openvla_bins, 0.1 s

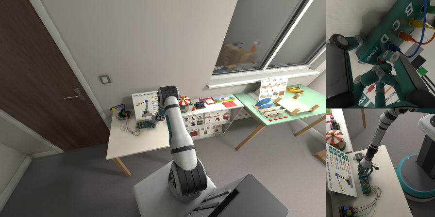R -107 137 1164, -37 28 88, 0 -95 31, 47, tips 0 -61 146, 10 -5 146, -12 -18 91, -8 8 146, 14 5 119. Base. Camera 965, 0 -71 -71

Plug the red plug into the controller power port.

128 128 128 128 128 128 64 128 128 128 137 124 132 128 128 128 122 136 132 128 128 128 128 128 128
